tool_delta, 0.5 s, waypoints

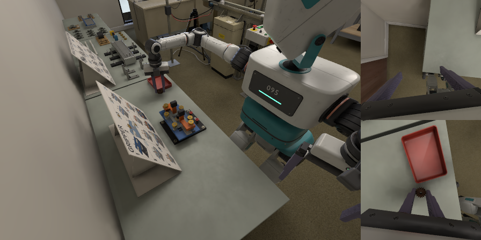R -152 613 821, 0 100 0, 99 0 12, 35. L 303 444 153, 0 100 0, -70 0 71, 128. Base. Camera 651, -4 73 68, 100 5 0

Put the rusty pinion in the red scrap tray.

R561497470500500499490 L500500500 B500500500
